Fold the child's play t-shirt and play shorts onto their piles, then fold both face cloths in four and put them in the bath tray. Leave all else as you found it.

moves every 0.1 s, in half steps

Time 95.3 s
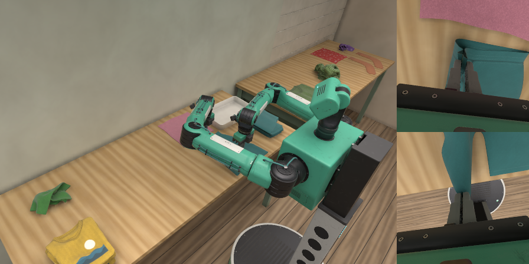C538 R569747524499600500572500570002e621702602 L525765580500600500572500570008e508695490

R552472545 L527480526
R554482546 L530490523
R553490547497500502500 L528492524498500504500
R549500544493500504500 L528498524496500505500
R549512544491500508500 L529504522494500506500
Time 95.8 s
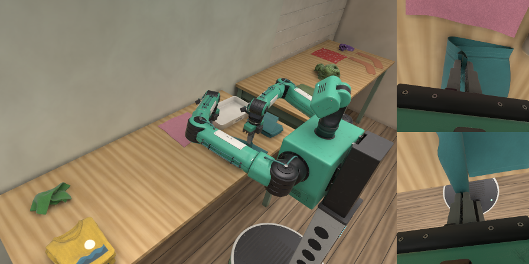C538 R584742537497600498571504570002e638701613 L533762587499600498572502570008e513694498

R544518545489500509500 L526508521493500507500
R540524543489500509500 L525510519494500509500
R538530539489500509500 L525512519494500509500
R536538536491500511500 L522516519494500509500
R535540534489500512500e608550510 L521520517493500507500e544508541
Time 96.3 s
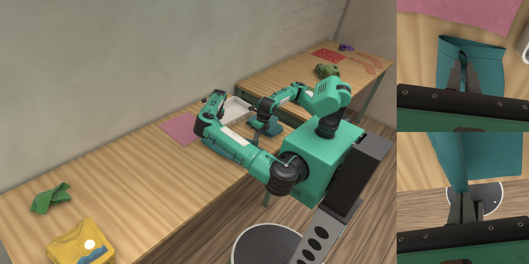C538 R594749549488599488570517569002e665710620 L539765593492599492571512569008e522695508

R535542534489502512500 L520522516491500508500
R537544533489502512500 L520520516492500510500
R537542531489500512500 L521520513494500509500
R535540527489500512500 L518520512494500509500
R531540525489500512500 L516518513493500507500
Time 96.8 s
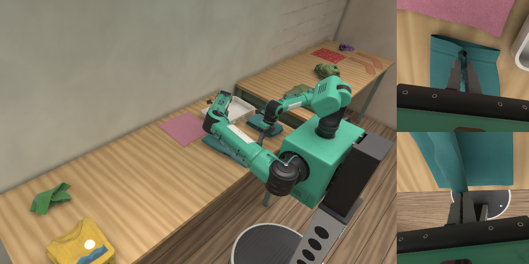C538 R604761558477595478568532566002e694719619 L544772598484598485570522568008e533698517

R530540523489500509500 L516516516493500507500
R529538522489500509500 L513518513493500507500
R525534519492500510500 L512520511494502506500
R520536516492500510500 L510520508494500506500
R513538513493500507500 L508520504496500508500
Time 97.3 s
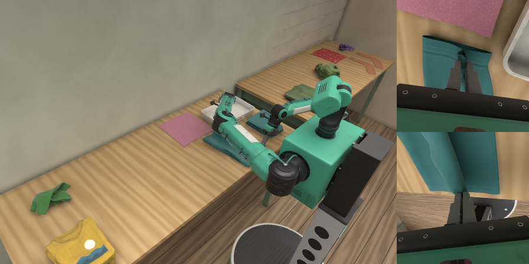C538 R610771564469590470564544563002e714721614 L548777602479595478568531566008e545703524

R512540511493500507500 L509522503497500507500
R513538508493500507500 L508520504496500505500
R512540507493500507500 L506518501496500505500
R508540504493500507500 L503516498496500505500
R506524501 L501510497
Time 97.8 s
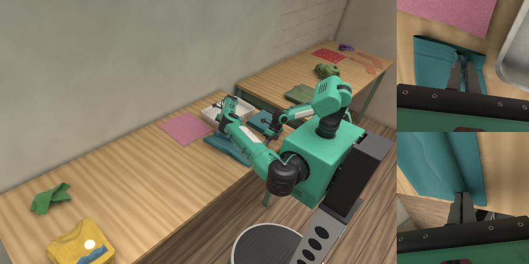C538 R613781567464586464562551560002e722722610 L549782603474593475567536565008e553708527

L499502496498500501500
R501498497 L499498496
hold
hold
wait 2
R498498494 L498498494
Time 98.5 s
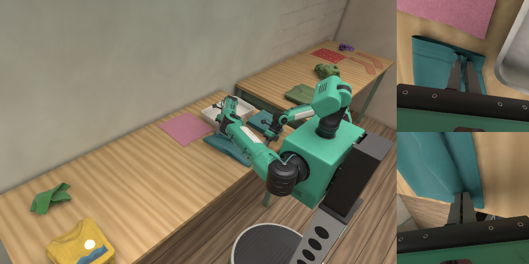C538 R614783567462585463561553559002e723722610 L549783603473593474566538565008e554709527

R497498492498500501500
L498498494
hold
hold
hold
R504496502503500498524 L504496499502500499518
